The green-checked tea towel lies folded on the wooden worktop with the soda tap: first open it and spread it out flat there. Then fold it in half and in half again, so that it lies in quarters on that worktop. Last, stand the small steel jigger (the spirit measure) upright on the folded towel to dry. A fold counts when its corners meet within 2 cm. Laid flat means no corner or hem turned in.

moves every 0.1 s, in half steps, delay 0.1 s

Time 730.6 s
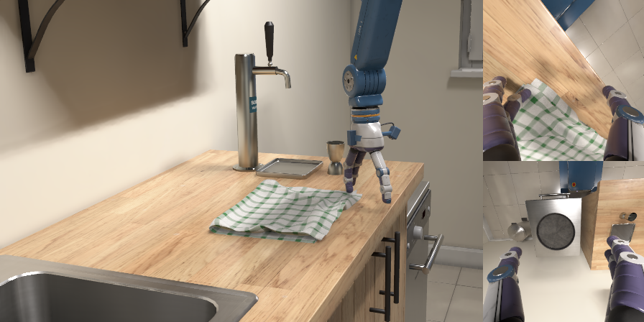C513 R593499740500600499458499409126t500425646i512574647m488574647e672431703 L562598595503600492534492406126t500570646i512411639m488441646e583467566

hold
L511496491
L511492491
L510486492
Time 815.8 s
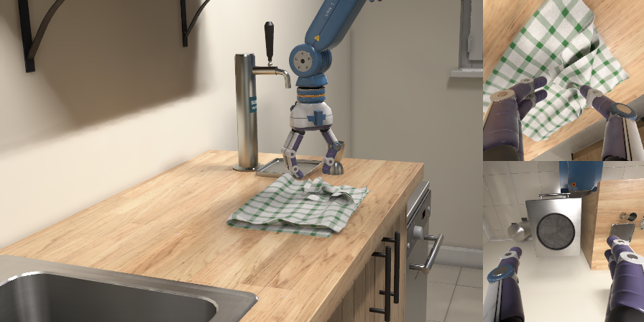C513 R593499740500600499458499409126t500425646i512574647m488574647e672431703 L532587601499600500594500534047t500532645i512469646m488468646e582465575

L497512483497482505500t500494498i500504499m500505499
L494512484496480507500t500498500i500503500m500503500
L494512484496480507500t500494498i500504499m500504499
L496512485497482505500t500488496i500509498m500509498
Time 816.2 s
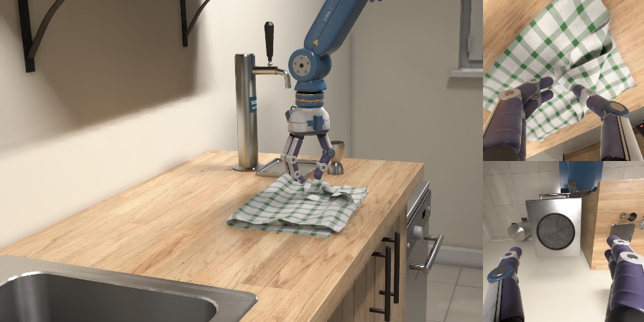C513 R593499740500600499458499409126t500425646i512574647m488574647e672431703 L530590599497600499590504544028t500522644i512477646m488477646e581467575

L499514487498486503500t500498500i500501500m500501500
L502514489498492503500t500495499i500504499m500504499
L504512491t500507503i500496502m500496502
L507512490497498501500t500506502
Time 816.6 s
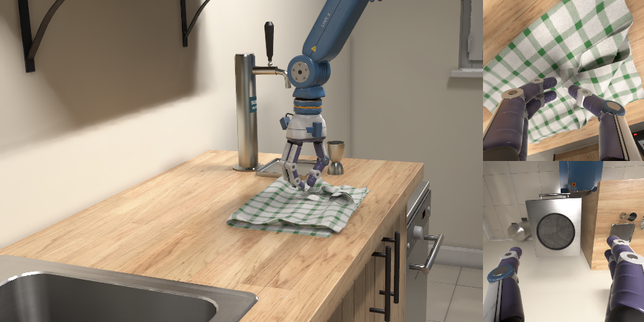C513 R593499740500600499458499409126t500425646i512574647m488574647e672431703 L528593598494600497585506552017t500516643i512482645m488482645e580469576

L508514491
L507512493
L506508494
L507506493
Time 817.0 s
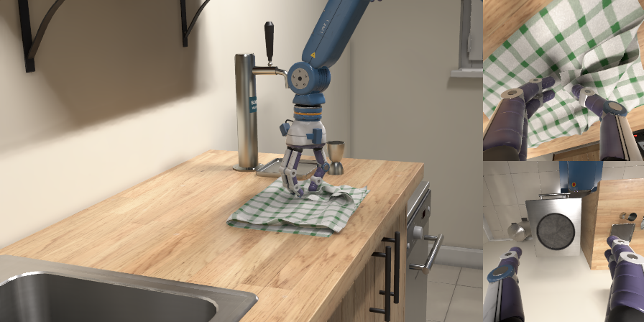C513 R593499740500600499458499409126t500425646i512574647m488574647e672431703 L528597598494600496585507553025t500522645i512479647m488479647e578471578

hold
hold
hold
hold
L506496492506498492500
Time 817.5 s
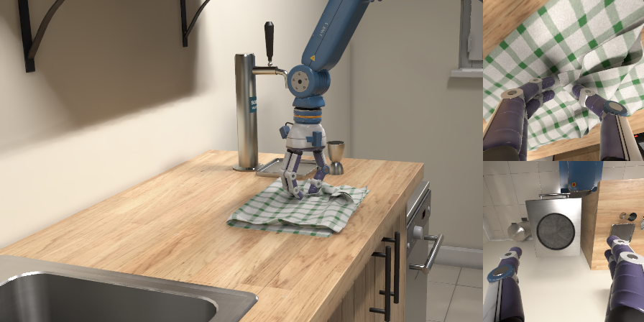C513 R593499740500600499458499409126t500425646i512574647m488574647e672431703 L528598598494600496585507553026t500522645i512479647m488479647e578472578

L506494492511498481500
L503494492514500476500
L503494492516500477500
L504494493511500483500
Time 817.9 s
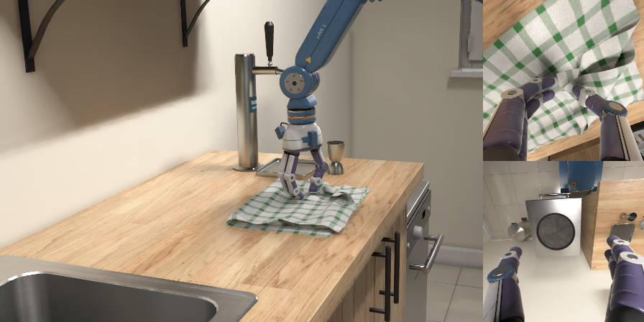C513 R593499740500600499458499409126t500425646i512574647m488574647e672431703 L528598598505600503584494553026t500522645i512479647m488479647e577474577

L508494496507500490500
L509494497
L509496497
hold
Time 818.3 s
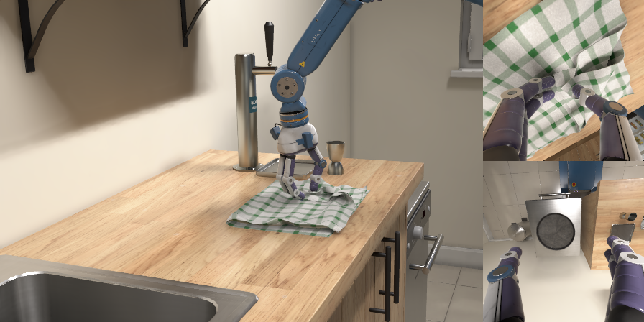C513 R593499740500600499458499409126t500425646i512574647m488574647e672431703 L529597599514599510584483552026t500522645i512479647m488479647e576477576

hold
hold
L507496493t500496500i500505500m500505500
L509496494
L509496497t500496500i500505500m500505500
